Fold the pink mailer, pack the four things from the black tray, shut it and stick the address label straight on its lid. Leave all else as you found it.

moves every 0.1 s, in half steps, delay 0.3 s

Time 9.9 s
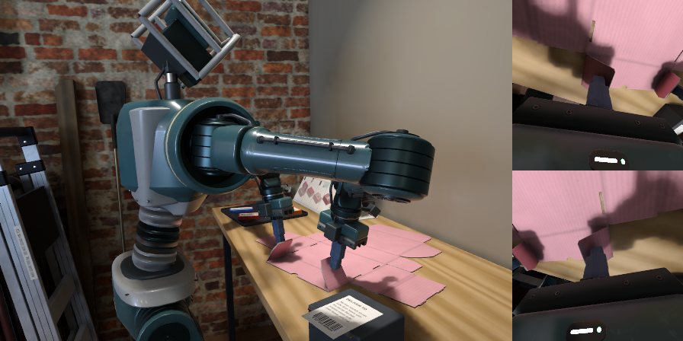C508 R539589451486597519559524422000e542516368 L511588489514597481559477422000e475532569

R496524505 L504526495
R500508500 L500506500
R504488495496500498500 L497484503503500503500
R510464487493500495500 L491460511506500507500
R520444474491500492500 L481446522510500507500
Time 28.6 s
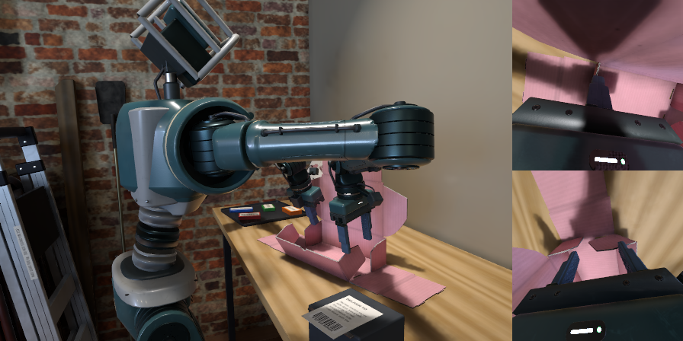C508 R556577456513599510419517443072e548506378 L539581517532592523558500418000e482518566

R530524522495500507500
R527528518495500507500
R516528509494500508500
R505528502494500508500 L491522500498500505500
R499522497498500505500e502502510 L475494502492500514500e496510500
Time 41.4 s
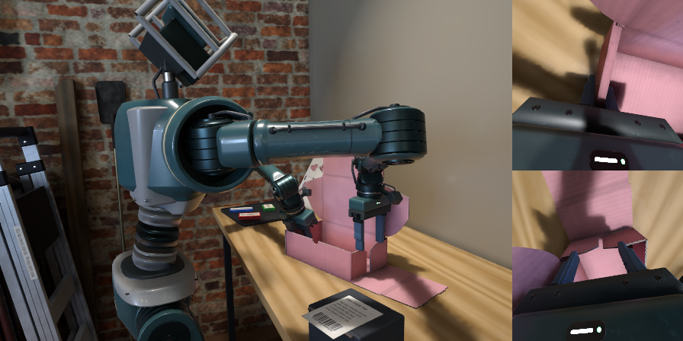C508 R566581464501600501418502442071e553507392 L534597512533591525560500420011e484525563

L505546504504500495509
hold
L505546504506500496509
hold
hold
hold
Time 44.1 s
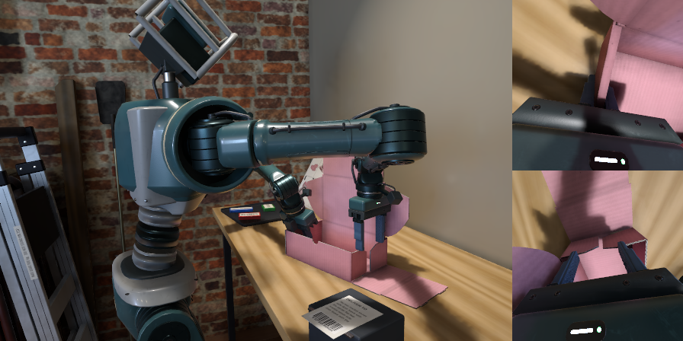C508 R566581464501600501418502442071e553507392 L534597512533591524560500420011e484525563

hold
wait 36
R501486494497500503460 L503536503505500493490
R503454488497494503460 L503526503
R517456477500472500460 L503524503
R527482464502450501460 L503524503505498493500
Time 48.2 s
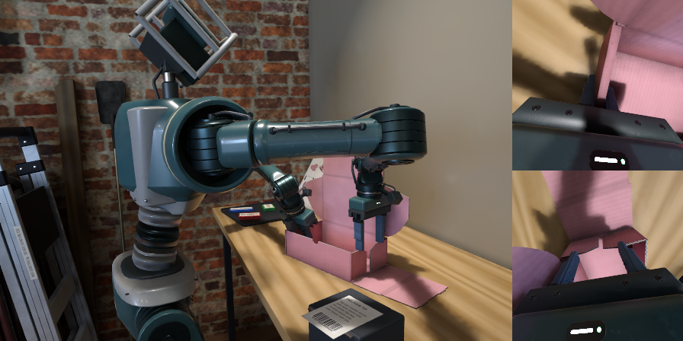C508 R566581464501600501418501442071e553507392 L534597512533591524559500420011e484525563

R535500454502438501460
R539506452502436501460
R540506450500436500467
R537504451500436500500
R537504451502436501500
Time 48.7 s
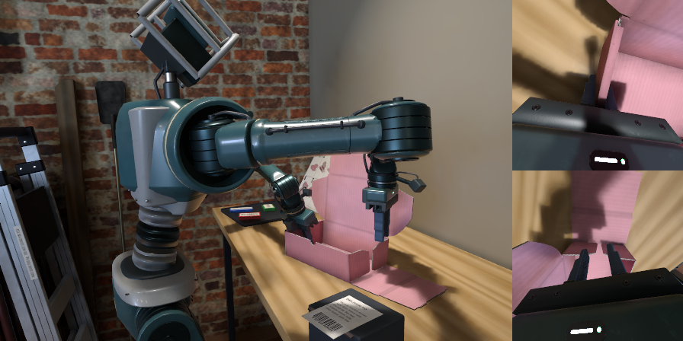C508 R572573455500600501446501416028e551505384 L534597512533591524559500420009e484525563

R539504452502436501500
R541506450501434498500
R540508450501434498500
R537512451500436500500e490500483
R535518454500438500500
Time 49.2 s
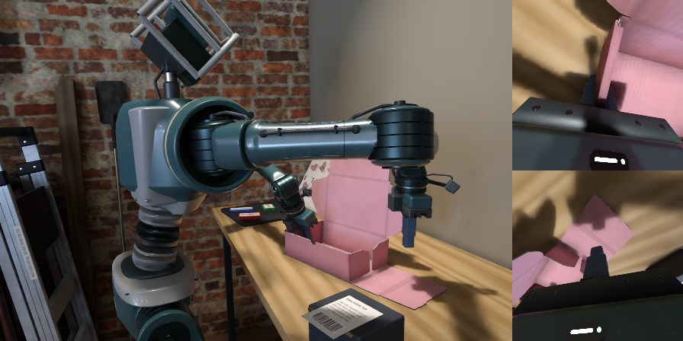C508 R582574441499600502504503400000e547506375 L534597512533591524559500420009e484525563

R530534461502448501500
R525552467502462501500
R515570480500480500500
R505580493
R500556500
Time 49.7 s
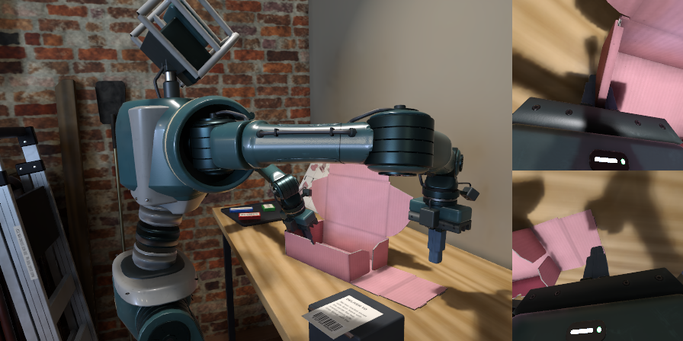C508 R590579428497600503555504416000e545508371 L534597512533591524559500420009e484525563

R502520501
R502504501501500498500
R502502501
hold
hold
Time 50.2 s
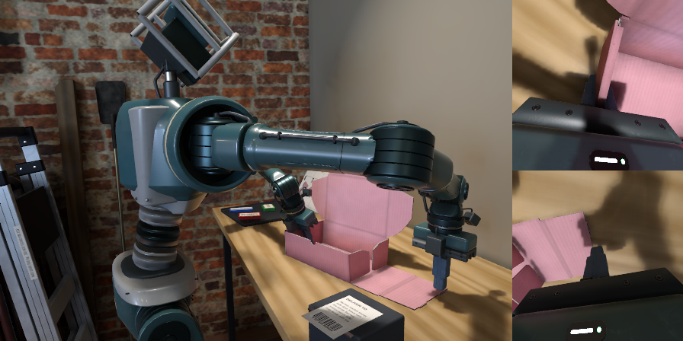C508 R591592427497600503559504420000e545513373 L534597512533591524559500420009e484525563

hold
hold
R504504502
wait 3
R499522493499502502500
R497540488499504502500
R498540490
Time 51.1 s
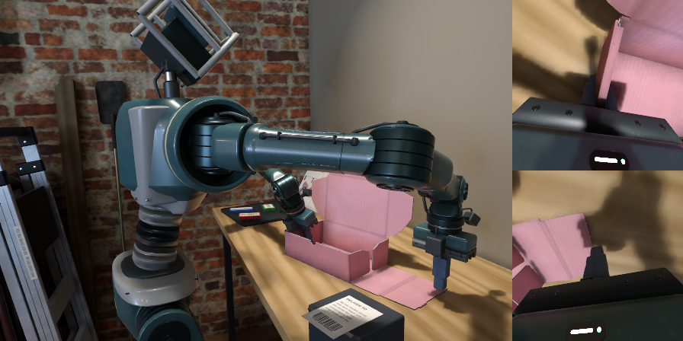C508 R591592427498600503559503420000e545513372 L534597512533591524559500420009e484525563

R500528500
R499516508
R497506512
R494506515
R492504514
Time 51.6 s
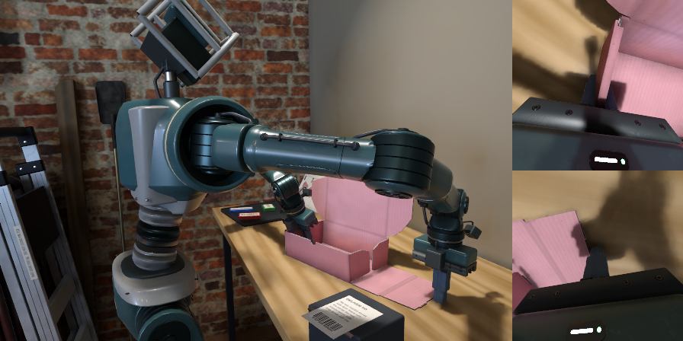C508 R590599425497600503558504419000e545516373 L534597512533591524559500420009e484525563

R493504510
R496502509
R496498509
R495492511
R493482512
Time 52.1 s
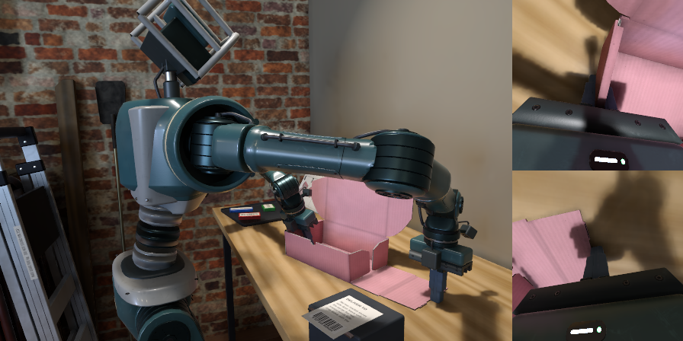C508 R590599427498600502558502418000e545516373 L534597512533591524559500420009e484525563

R491472516e501482498
R487462520
R482454525
R477454533
R474460539
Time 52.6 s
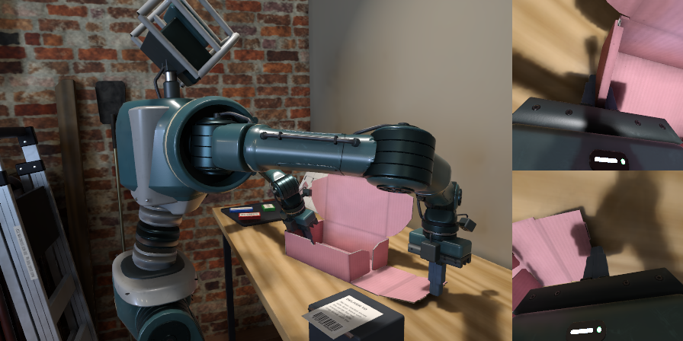C508 R589594427499600501558502418000e545514373 L534597512533591524559500420009e484525563

R470468544
R474476539
R499496502
R528518462
R539546447
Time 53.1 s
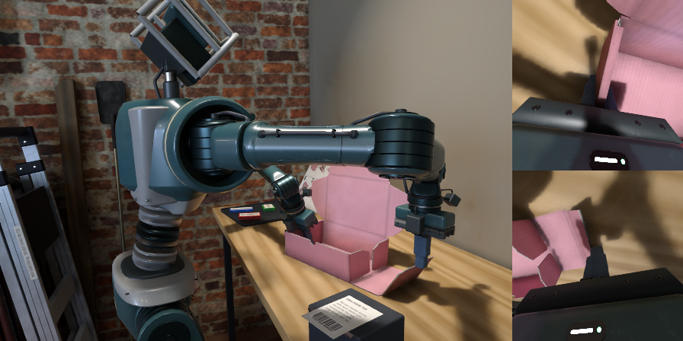C508 R584582435498600502558503418000e545509373 L534597512533591524559500420009e484525563

R538564453
R524548471
R508520491
hold
hold
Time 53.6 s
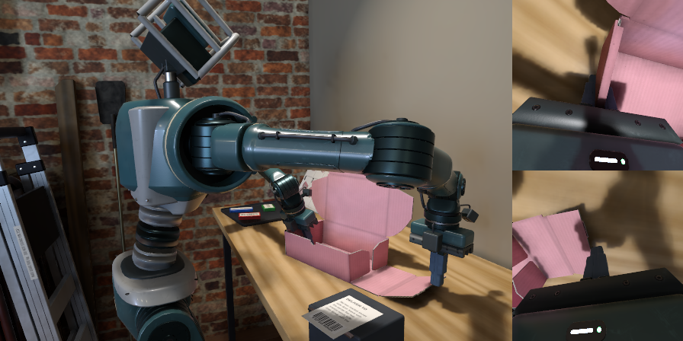C508 R590591426497600503558504419000e545512371 L534597512533591524559500420009e484525563

R501522503
R499540506
R495528511
R490500518
R486468522
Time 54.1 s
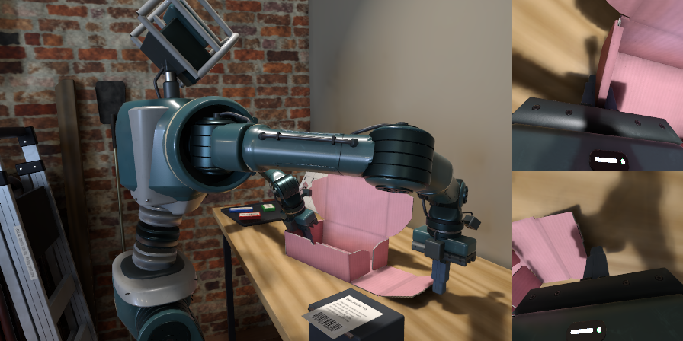C508 R590595426497600503558504419000e545514371 L534597512533591524559500420009e484525563

R481442529e500472496
R472426544 Le505506493
R463420558
R453426571
R450440574
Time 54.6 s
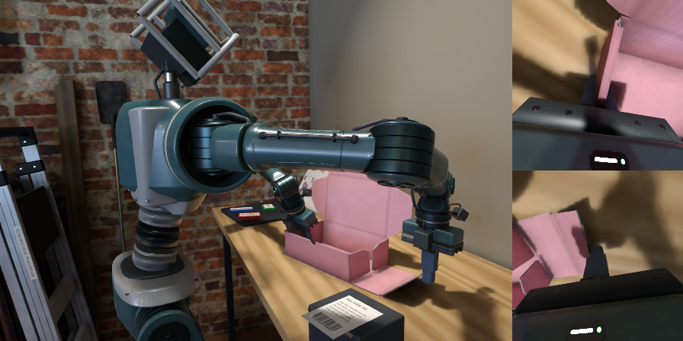C508 R586588431498600503558503419000e545512372 L534597512533591524559500419009e484525563

R468466547
R490488518
hold
hold
hold
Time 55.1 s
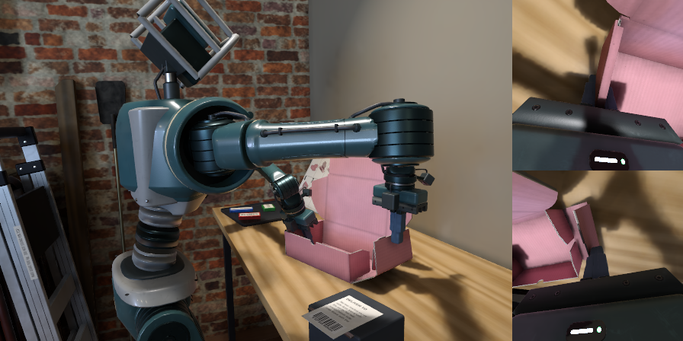C508 R575572446498600502558503419000e548506377 L534597512533591524559500420009e485524562

R505508498510500507540
R507514494520500513540
R506518496527500518540
R501520503532500523540
R499520506533500525540
R499520508532500523539
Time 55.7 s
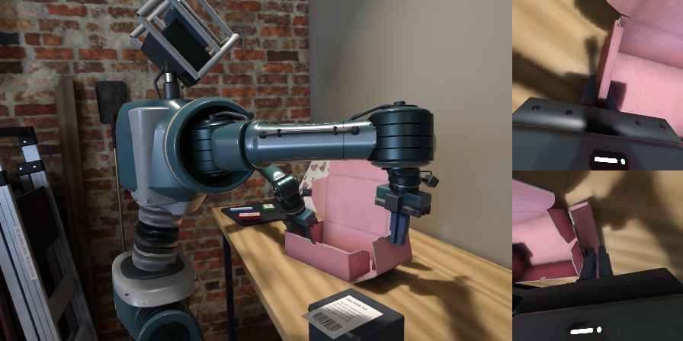C508 R576573446493599510558512419011e546507374 L534597512533591524559500420009e485524562

R499516508525500518500
R499512508517500512500
R498510510513500510500
R498510510515500511500e493542497
R496510514515500511500e487572499
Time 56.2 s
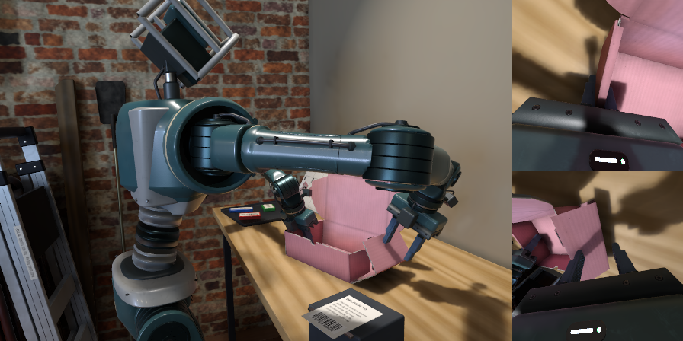C508 R575578447474589537552545428056e544514370 L534597512533591524559500420009e485524562

R493514510515500511500e482586501
R494512515515500511500e478592510
R493512512513502510500e475594517
R489512515509502508500e478568515
R483512523506502507500
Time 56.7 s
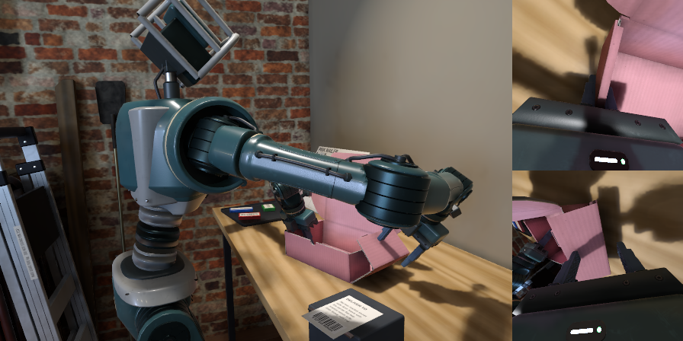C508 R574579449465580549547560436068e541527370 L534597512533591524559500420009e485524562

R486508522
hold
hold
hold
R496496509490498493468
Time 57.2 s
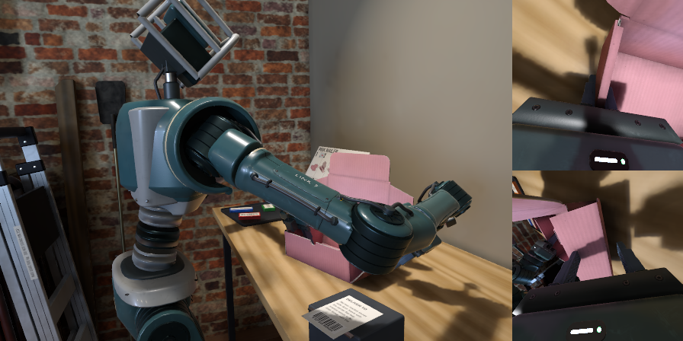C508 R570581454460573556542569440068e537542372 L534597512533591524559500420009e485524562

R489490519480498485500
R480488531475500482500
R476490535474500484500
R477496538473500482500
R481504533474500480500
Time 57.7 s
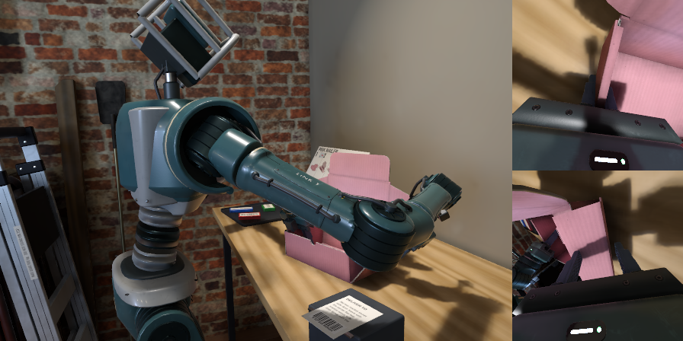C508 R569580456464579550546562436056e538540373 L534597512533591524559500420009e485524562

R492516523476502476500
R502526510477504472500
R508534506483504469500
R510538507487504464500
R510538507490504463500
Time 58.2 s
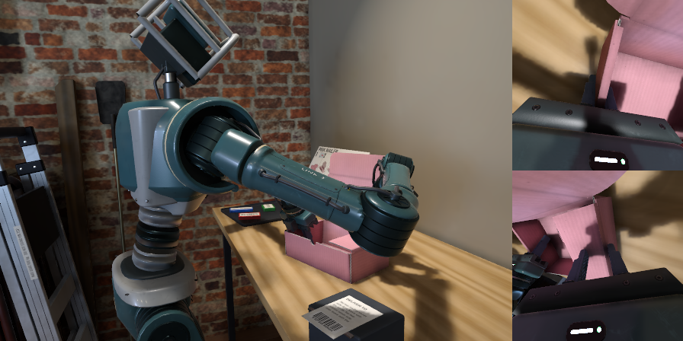C508 R563579464482594529555534423036e543539381 L534597512533591524559500419009e485524562

R510536507494504464500
R507524503496502479500
hold
hold
hold
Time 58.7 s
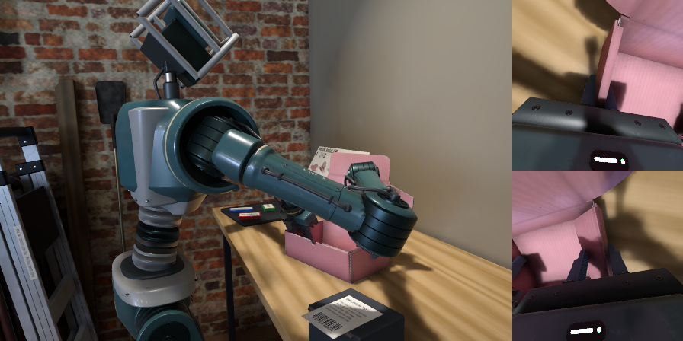C508 R565588466514597517558506419036e543540383 L534597512533591524559500419009e485524562

R509520495503500488500
R517534490508500477500
R520538489510500476500
R520536489511502479500
R515526491508502486500
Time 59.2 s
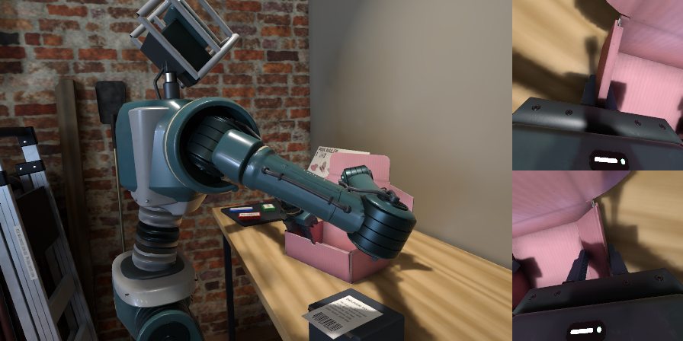C508 R566590466521596518558502419036e542541382 L534597512533591524559500419009e485524562

hold
R508512492498500499500
hold
hold
R506520492500500500464
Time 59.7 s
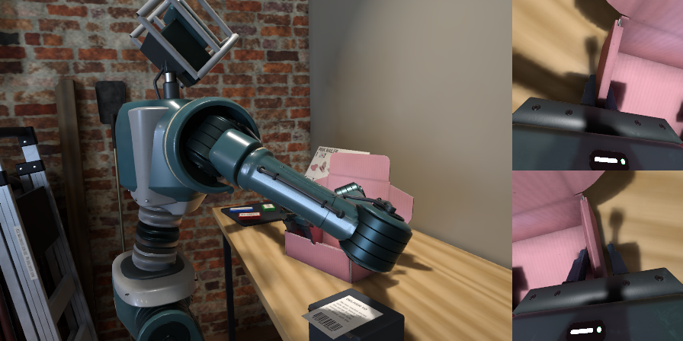C508 R568595465535590526558501418036e538543376 L534597512533591524559500419009e485524562

R506528492
hold
R507526490
hold
hold
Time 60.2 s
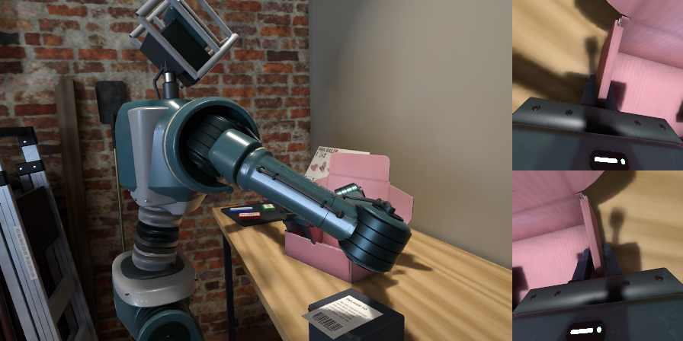C508 R568595465535590526558501419019e538543376 L534597512533591524559500419009e485524562

hold
hold
R502524496500500500500
R502530496500500500509
R502540496
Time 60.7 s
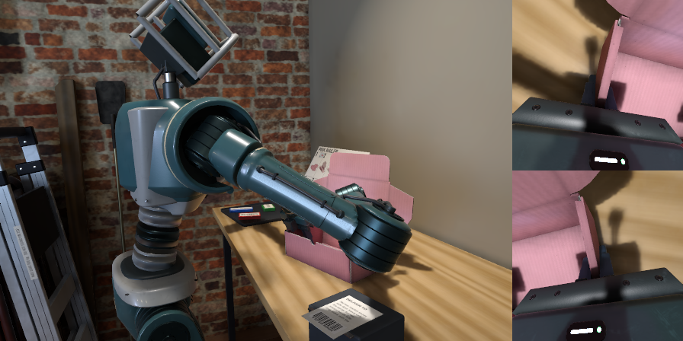C508 R569595464536590525558500418008e538543376 L534597512533591524559500419009e485524562

R503546497500500500509
R503548497500500500509
R503546497501500498509
hold
hold
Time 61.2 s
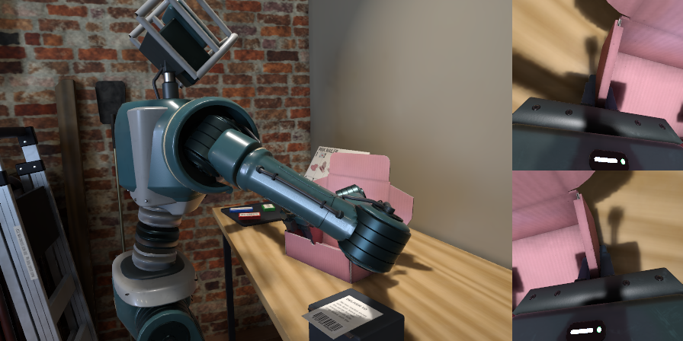C508 R569596464535590524558500418010e538544376 L534597512533591524559500419009e485524562

R505544498503500497500
hold
hold
R505534498503500497540 L503520503505498493540
R505522498 L501514503505498493540
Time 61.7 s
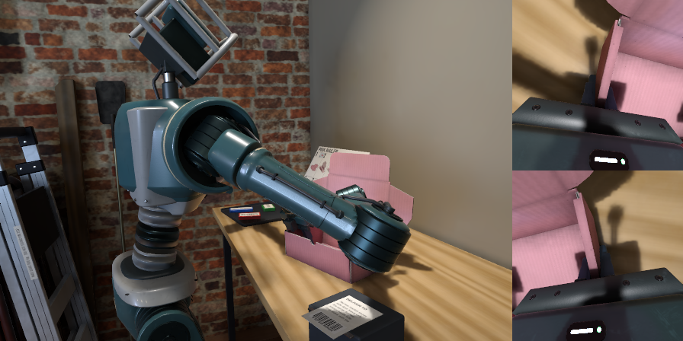C508 R568597464534591524558500418010e539544377 L534597512533591524559500419009e485524562

R507512499 L500508504505498493540
R509500500 L500504504507500494532
R510484502507500490500 L507488503508502491500
R511470505508500486500 L512474503509504489500
R505476504 L508478501
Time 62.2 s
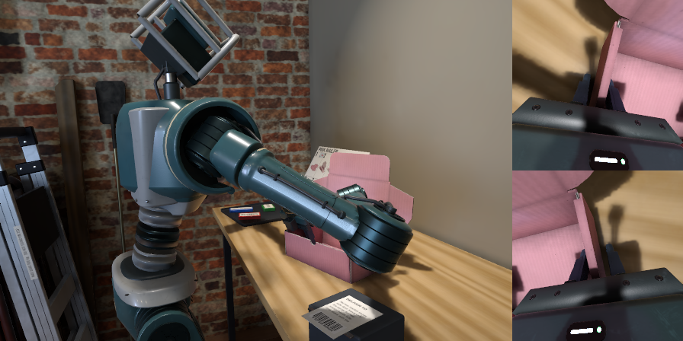C508 R568596464534591524558500418035e539543376 L534596512534591525560500420031e485524563

L503492499
L502500501501500498500
hold
hold
hold
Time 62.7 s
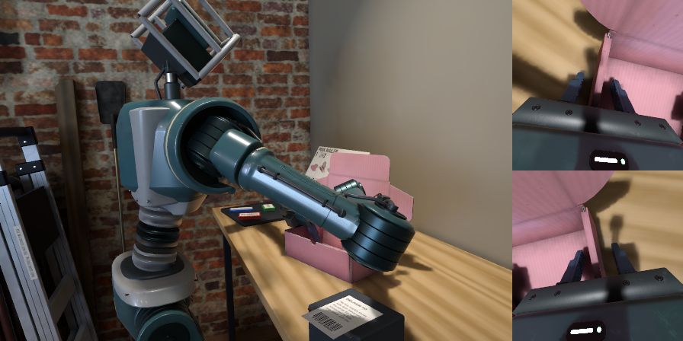C508 R570592465539588527558500418050e538542375 L535592512539588528558501419050e486521562

L497502501
R499502497
hold
hold
hold
R490462493487500519522 L488460493487500520531
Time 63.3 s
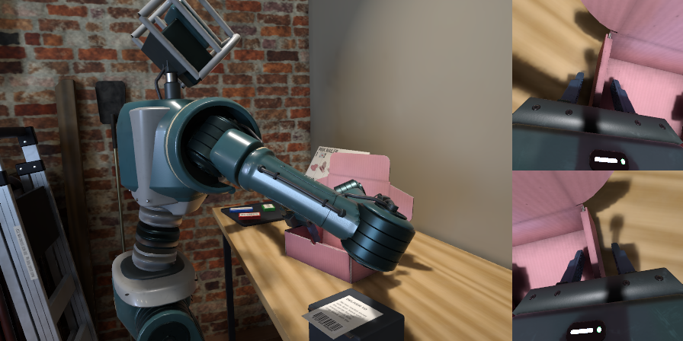C508 R570592464539588527558500418050e538542375 L535592512539587528558500419050e485521562

R482422486475500537500 L476420485472498538500
R488410468471500542500 L472416499469486535500
R500420445472500540500 L469442521476472524500
R523436423474500534500 L467470551484456512500
R540456413479498528500 L461496573489444504500
R529478443488500517500 L460504581494438499500
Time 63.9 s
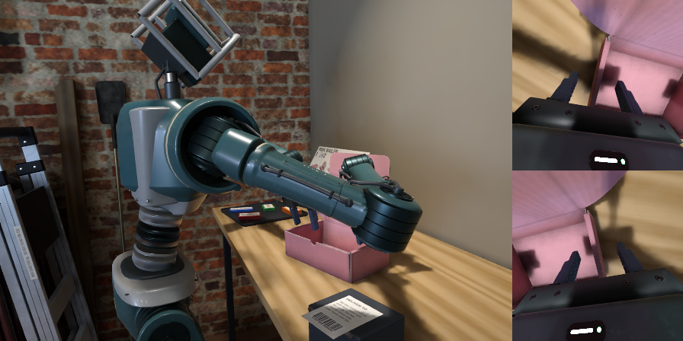C508 R567579461520597514558500418071e544536379 L531579511520597516562500421073e483514566

R509492480 L459504578496438498500
L457504582495436498500
L458506580494438499500
L457508582494436499500
L459508578496438500500
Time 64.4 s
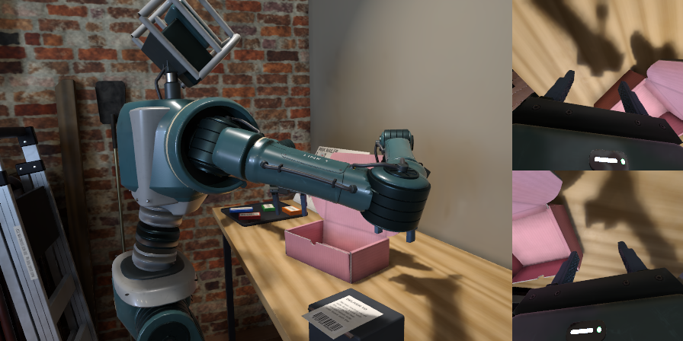C508 R573569445499600500558500418072e545528377 L521576529509599512593496462081e467514579

R500502500 L461508579496436498500
L464508578496438498500
L464508576495438498500
L464506576495438498500
L464506578494438499500
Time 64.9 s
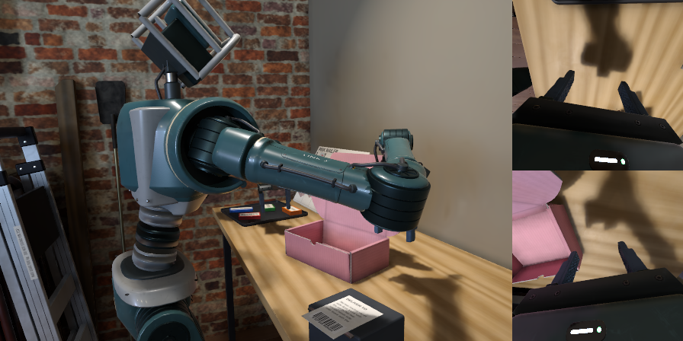C508 R573568445500600500558500418072e545528377 L509578551504599511597494522081e446515588

L462506577494438499500
L461506579496436498500
L459506578496438498500
L458506580495438498500
L460504581495438498500
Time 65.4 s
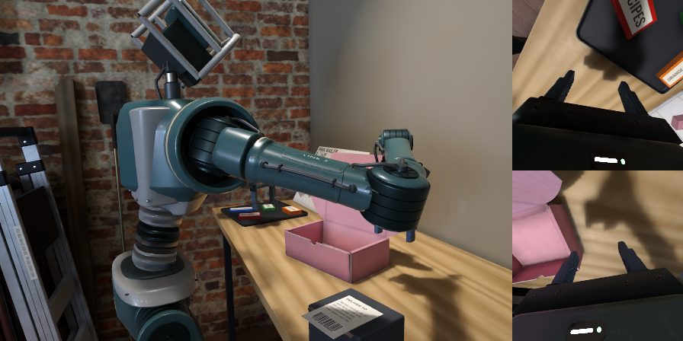C508 R573569445500600500558500418072e545528377 L500579572500600506568496573081e428515590

L461504579496438500500
L465506574496442500500
L480504546498464499500
L493502516
hold
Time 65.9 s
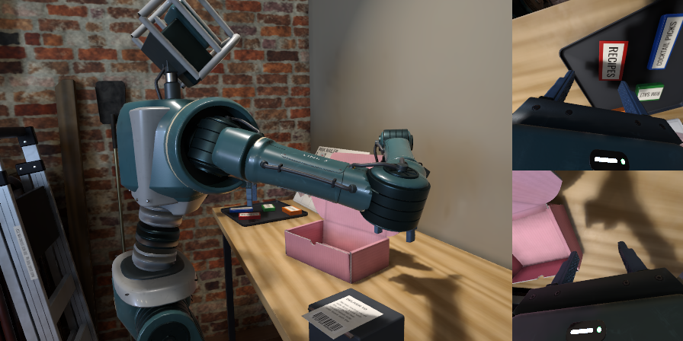C508 R573569445500600500558500418072e545528377 L489581594499600501514499599081e415514589

hold
hold
L501500498500500500500
hold
R502498501 L500500500
hold
